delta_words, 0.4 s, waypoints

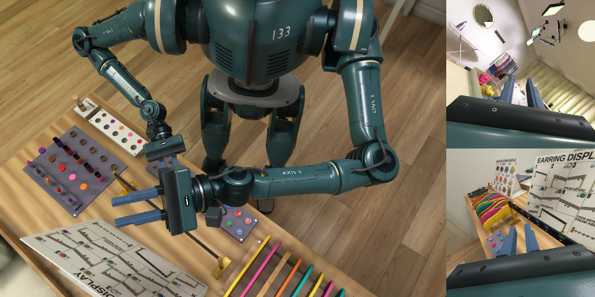R -158 854 369, 31 36 -88, -94 -2 -34, 17. L -182 524 173, -91 -27 -32, -10 -60 79, 24. Base. Camera 1037, -2 88 48, 100 3 0

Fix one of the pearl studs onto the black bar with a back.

R right 14 down 30 near 2 tipaway 8 cw 13 tipleft 1 L right 67 down 94 near 53 tipaway 1 ccw 35 tipright 14 B500500500
